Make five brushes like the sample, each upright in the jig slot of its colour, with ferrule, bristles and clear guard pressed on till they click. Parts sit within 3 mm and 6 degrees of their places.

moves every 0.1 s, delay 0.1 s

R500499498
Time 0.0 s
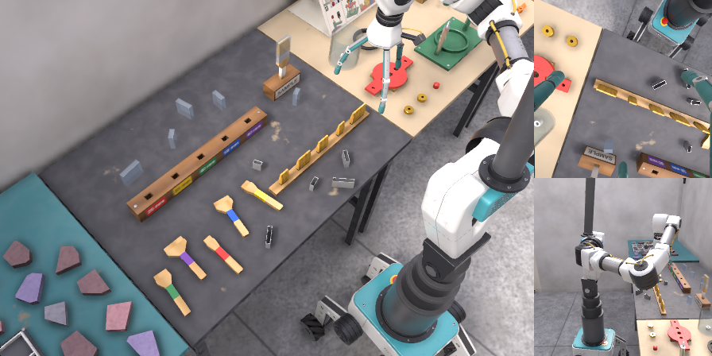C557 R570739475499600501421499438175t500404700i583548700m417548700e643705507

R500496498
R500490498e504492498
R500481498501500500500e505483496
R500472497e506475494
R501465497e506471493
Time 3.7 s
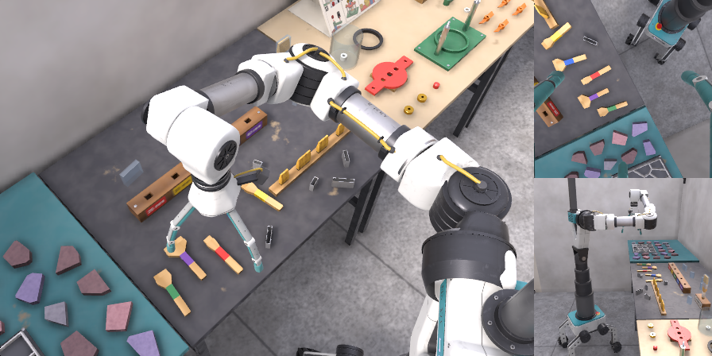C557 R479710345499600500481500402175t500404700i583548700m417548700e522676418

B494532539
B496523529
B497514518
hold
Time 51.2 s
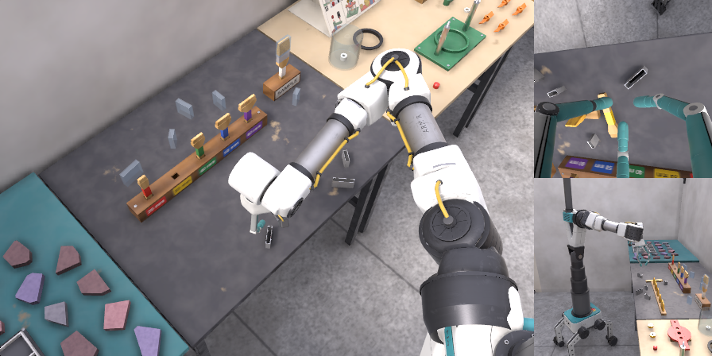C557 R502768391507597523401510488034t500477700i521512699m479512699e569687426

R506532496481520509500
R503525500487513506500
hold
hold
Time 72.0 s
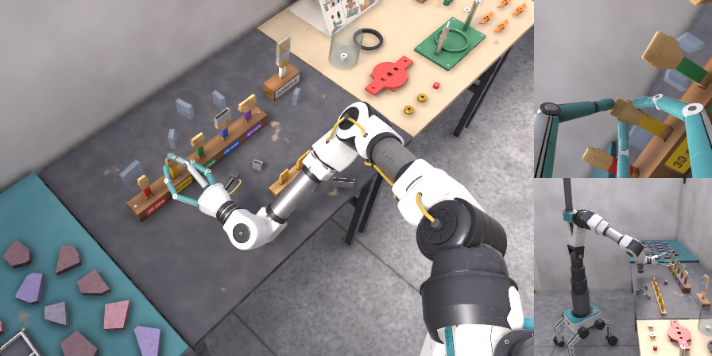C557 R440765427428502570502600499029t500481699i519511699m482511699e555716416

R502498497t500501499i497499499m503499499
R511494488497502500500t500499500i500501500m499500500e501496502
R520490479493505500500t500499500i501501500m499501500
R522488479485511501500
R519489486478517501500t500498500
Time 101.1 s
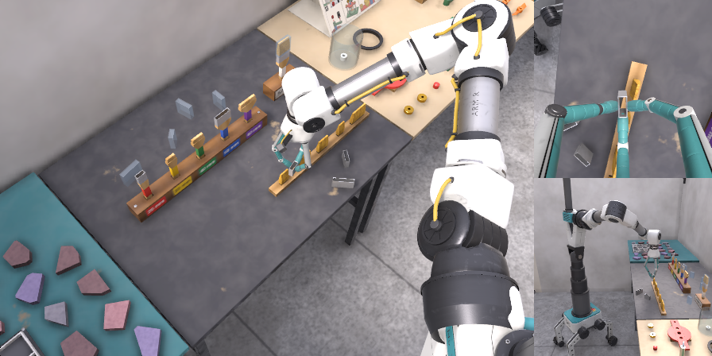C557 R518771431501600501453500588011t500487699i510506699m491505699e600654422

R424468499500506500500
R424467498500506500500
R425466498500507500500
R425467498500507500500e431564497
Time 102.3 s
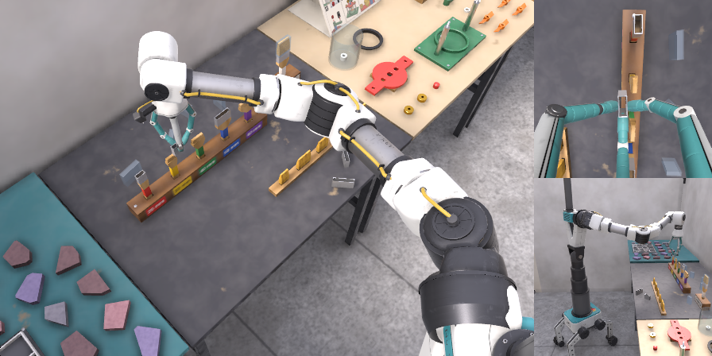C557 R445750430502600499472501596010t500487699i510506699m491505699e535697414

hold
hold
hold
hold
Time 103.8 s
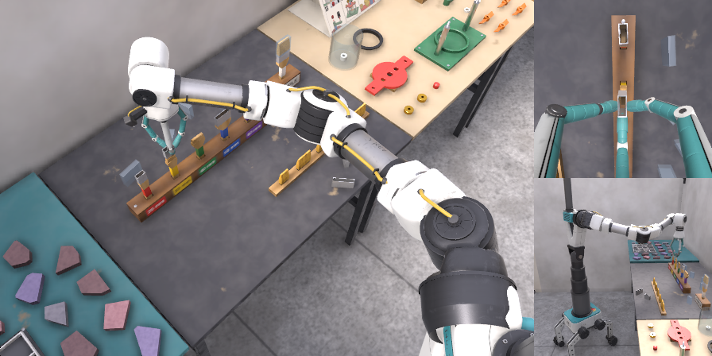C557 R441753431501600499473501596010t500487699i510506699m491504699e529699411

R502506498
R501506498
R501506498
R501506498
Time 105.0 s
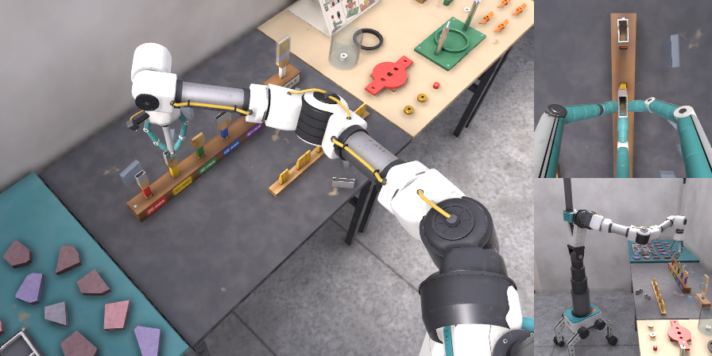C557 R441758431500600499473501596008t500489698i510506699m493504698e530700411

R501508499m521488490
R500509499i476483488
R501507499
hold
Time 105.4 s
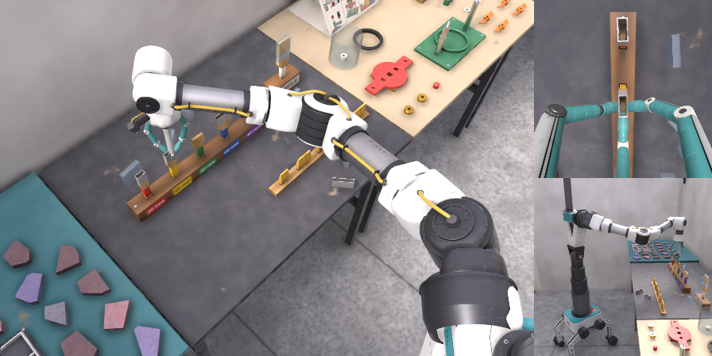C557 R441760431500600499473501596007t500489698i510506698m493504698e530701410

R501502499
R501497499
R501493499
R501491499
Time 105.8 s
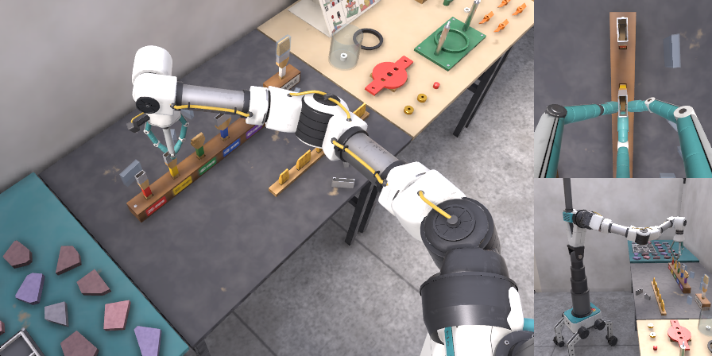C557 R441760431500600499473501596007t500489698i510505698m493504698e530701410

R501490498
hold
hold
hold
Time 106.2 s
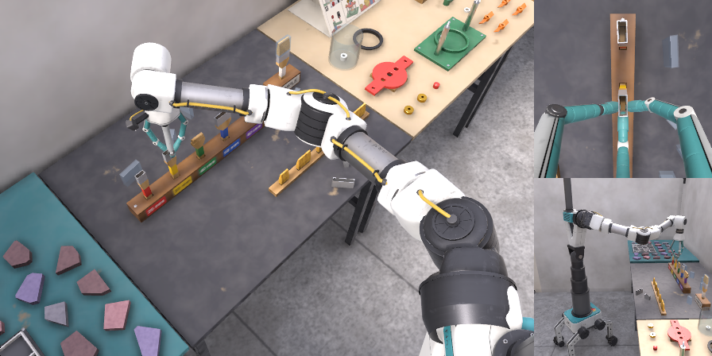C557 R441758431500600499473501596007t500489698i510505698m493504698e530701410

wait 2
R502503499
R501507499t501513495i482487491m515491493
R501507499t500504499i494495498m505497498
Rt500499500i501500500m499500500
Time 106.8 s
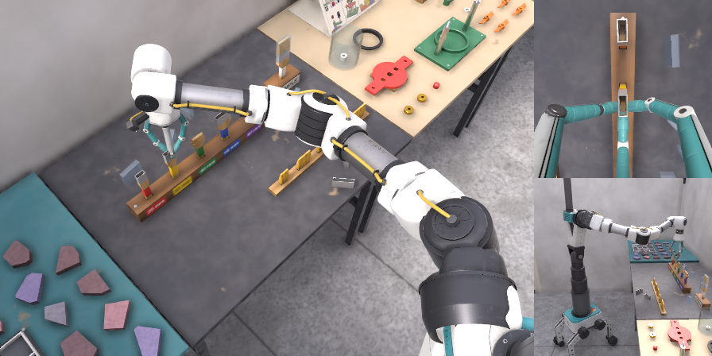C557 R441759431500600499473501596007t500489698i510505698m493504698e530701410

Rt500499500i501501500m499501500
Rt500499500i501501500m499501500
Rt500498500i502501500m498501500
Rt500494500i506503500m493504500
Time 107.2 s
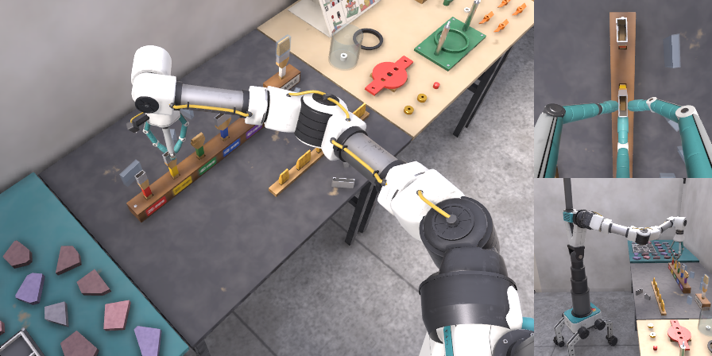C557 R441760431500600499473501596012t500487698i512507699m491505698e530701410

Rt500491501i507504500m491505501
Rt500493501m492505501
Rt500497501
R502496498500501500500t500498500i502501500m497502500
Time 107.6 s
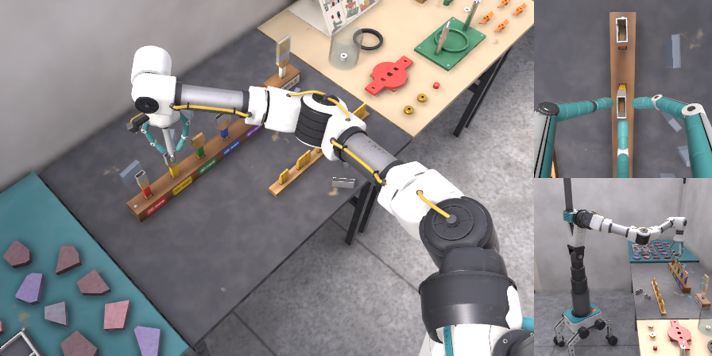C557 R441760431500600499473501596029t500478699i518511699m483510699e530701410

R506482498t500499500
R512466498500502500500m498501500
R531460499500503500500e526486518
R550465499500504500500e547485527
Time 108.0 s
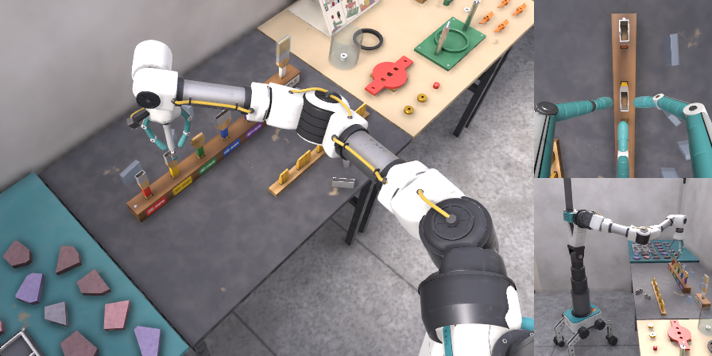C557 R443754431500600499474501597034t500477699i520512699m480512699e531700411

R566479499500505500500
R573491498500506499500
R576502497500506499500
R577509496499507499500
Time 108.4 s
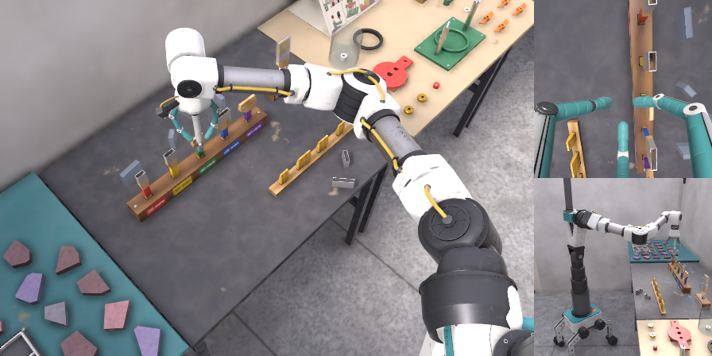C557 R463748431500600500480500598034t500477699i520512699m479512699e550695421

R579513497499507499500
R580515497499506499500
R580518496499506499500
R579520496499506500500e564428490
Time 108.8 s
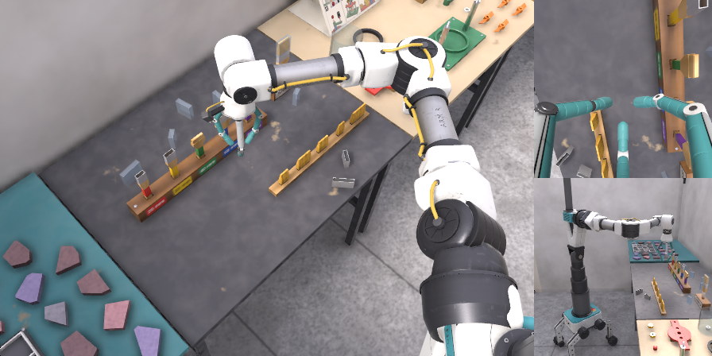C557 R488752431500600500487500599034t500477699i520512699m479512699e577680427

R579521496499507500500e557434484
R579521497500507500500
R579522496500507499500
R578523495500506499500
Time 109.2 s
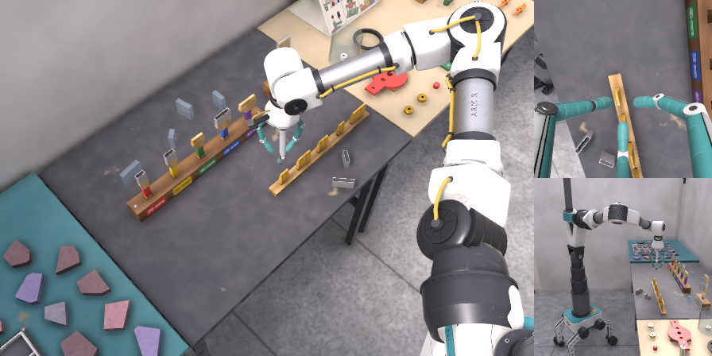C557 R513760430500600500495500600034t500477699i520512699m479512699e598657423

R578522495500506500500
R577522497500506500500e533467475
R575522498500506500500e529474477
R568524498500506500500
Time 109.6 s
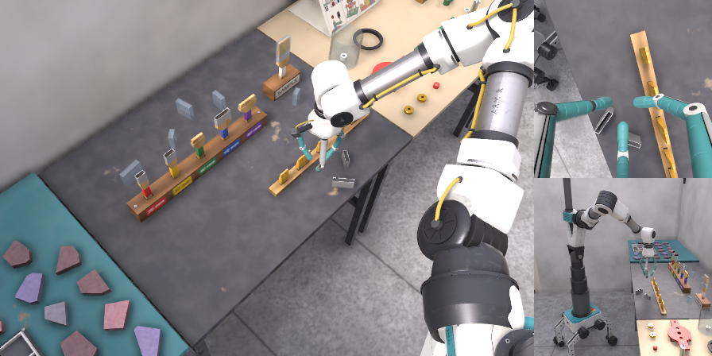C557 R539768430501600501502499600034t500477699i520512699m479512699e610642414

R553527498500505500500
R536529498
R519522498500502499500
R509512499
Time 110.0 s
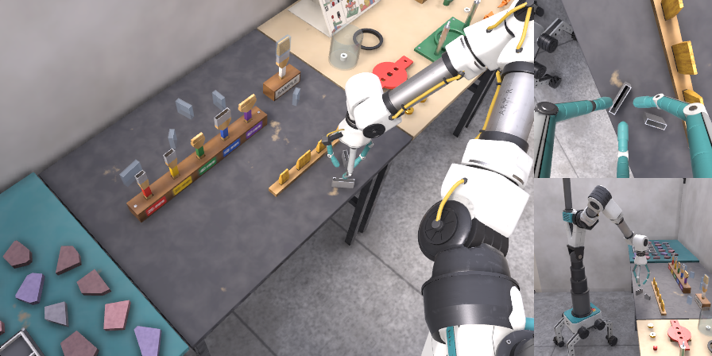C557 R555777429500600500507500600034t500477699i520512699m479512699e616637410

R503504499
hold
hold
hold
hold
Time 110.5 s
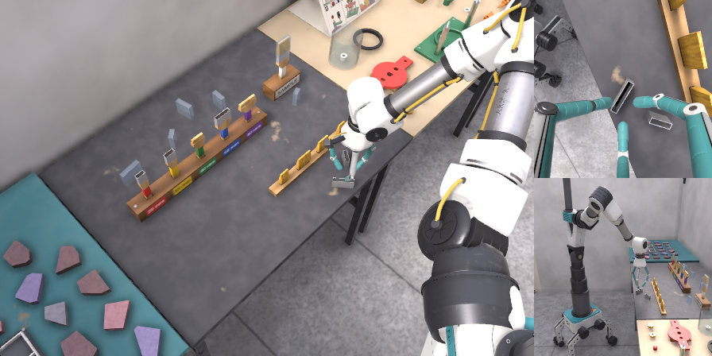C557 R557779430501600500507500600034t500477699i520512699m479512699e615638410

hold
R499499499
R498499499
hold
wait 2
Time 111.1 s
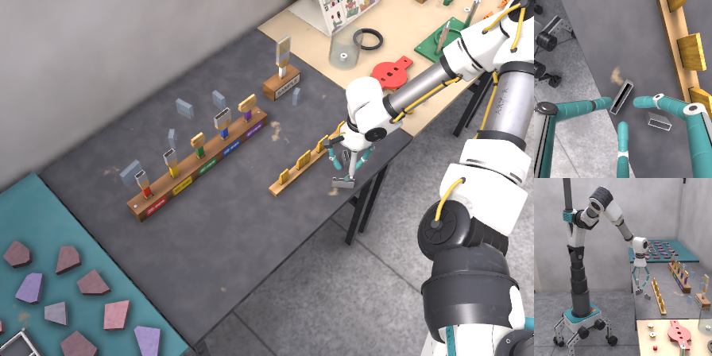C557 R556779430501600500507500600034t500477699i520512699m479512699e615638411

R500507498
R499516498
R499521498
R499521499
R500517498
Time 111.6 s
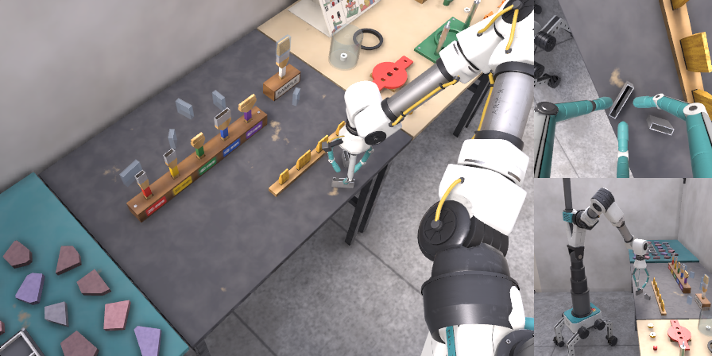C557 R556783430501600500507500600034t500477699i520512699m479512699e613640413

R499514498
R500511499
R500508499t500502500i499499500m502499500
R500505499t500504500i497498500m504498500
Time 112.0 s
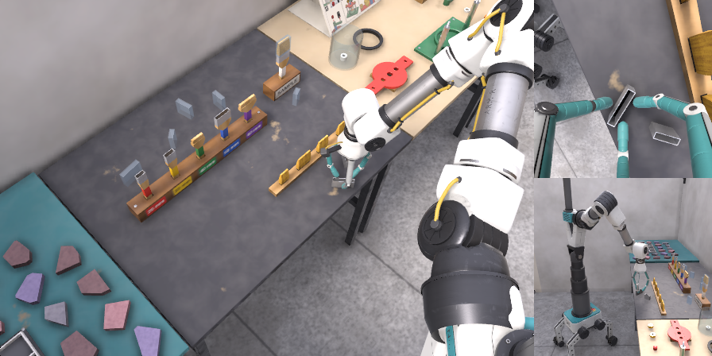C557 R556788429501600500508500600034t500477699i520512699m479512699e611644415

hold
Rt500504500i497498500m504498500
Rt500504500i497498500m503498500
Ri497498500m503498500
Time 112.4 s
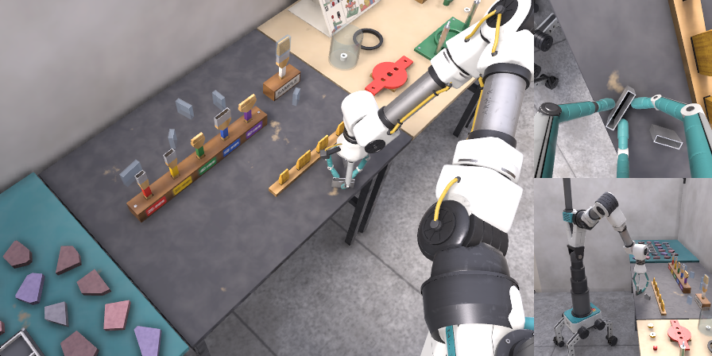C557 R556790430501600500507500600026t500481699i517510699m483510699e610645415

Rt500504500i497498500m503498500
Rt500504500i497498500m503498500
Rt500500501i497498500m504498500
R500498498t500498500i501501500m504498500
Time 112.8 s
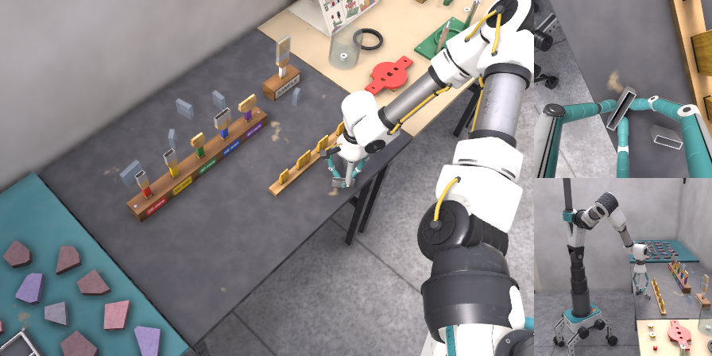C557 R556790430501600500507500600018t500485699i514508699m487508699e610645415

R500496498m504497500
R500490498m504497500
R499482500m504497500
R493471504500498500500m504497500e507492494
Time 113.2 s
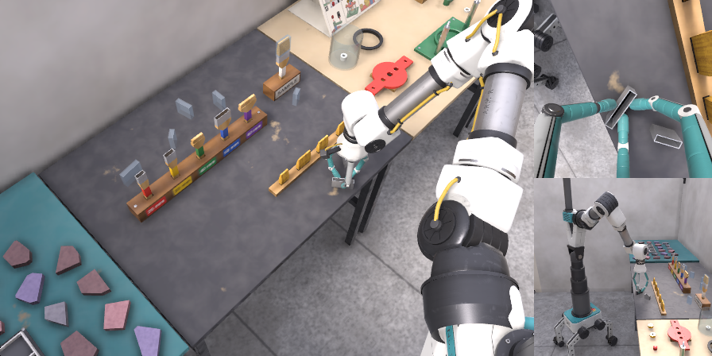C557 R555789429501600500507500600017t500483699i515509699m491506700e611644415

R483463511500494500500t500502500i498499500m502498499e506493495
R469459522499488500500t500507498i493496498m506496497e500502501
R456460532499483500500e491512508
R445464539499479500500t500507498i494497498m506495497e482524516
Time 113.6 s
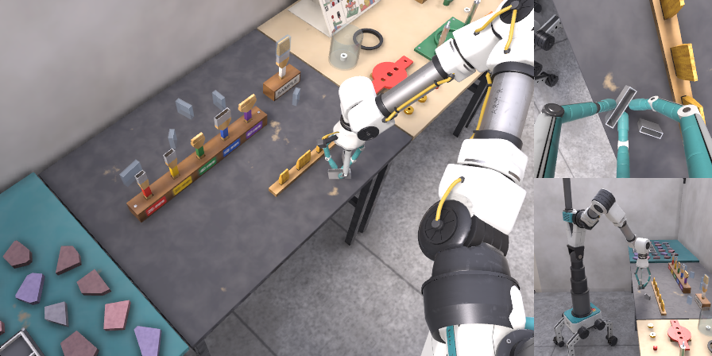C557 R551779433501600501502499600014t500483700i513507699m493505699e613641413

R440468542499478500500i498498500m504494498e475533521
R438470543499477499500i499498500m504493498
R437471543499477500500i500498500
R437471544499477500500
